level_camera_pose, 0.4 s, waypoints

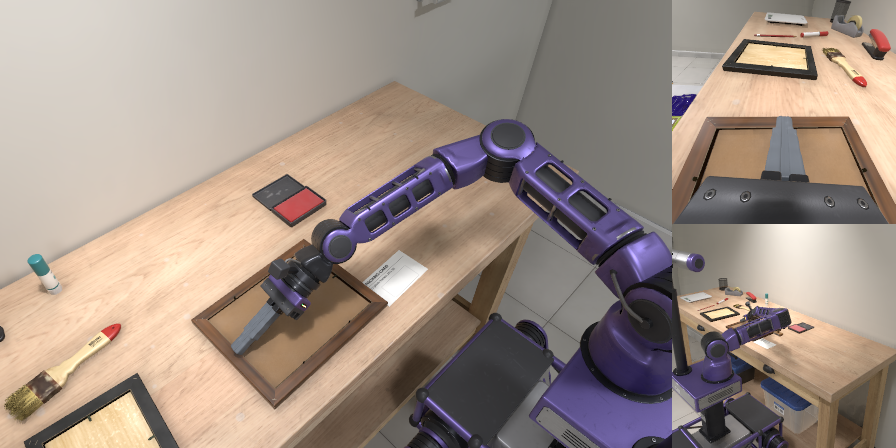R -165 750 438, -67 50 -56, -64 1 77, 0. Camera 780, 0 72 70, 100 0 0
R459688359433550444436501577000

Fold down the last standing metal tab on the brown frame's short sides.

R458684361434550445436501577000
